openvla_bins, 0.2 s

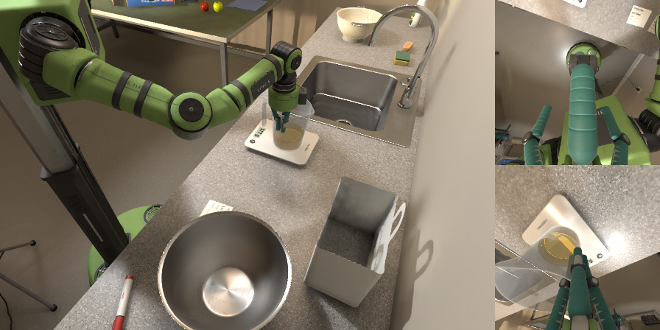R 104 -115 892, 5 65 76, -58 64 -51, 6. L -188 -419 724, 0 70 71, 31 68 -67, 102. Camera 673, 0 -70 -71

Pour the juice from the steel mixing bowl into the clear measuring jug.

128 128 128 128 128 128 0 128 128 128 128 128 128 255
